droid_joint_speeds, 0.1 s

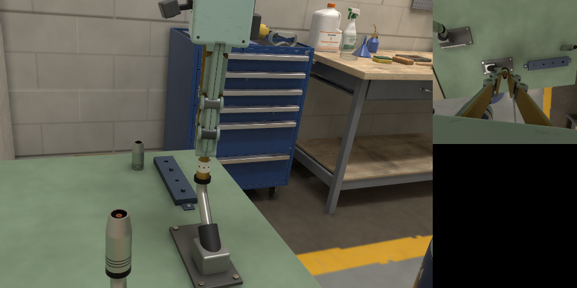R joints -9 21 135 0 24 160, 529 83 208, 0 0 -100, 48 -88 0, 19. Torso joints 162. Camera 295 646 461, 33 -86 -39, -91 -40 11

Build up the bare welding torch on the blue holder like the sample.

[0.01, 0.00, -0.01, 0.00, 0.01, -1.60, 0.86, 0.000]
